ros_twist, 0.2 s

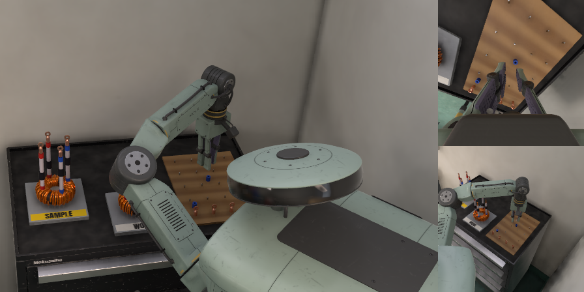R 554 -390 81, 0 1 -100, -18 -98 -1, 21. Base. Camera -289 1022 1244, 41 -72 -56, -83 -56 10

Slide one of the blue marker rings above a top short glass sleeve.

twist: {linear: {x: 0.000, y: -0.044, z: -0.026}, angular: {x: -0.01, y: 0.01, z: 0.03}}
gripper: {position: 0.021}
cmd_vel: {linear: {x: 0.000, y: 0.000}, angular: {z: 0.00}}
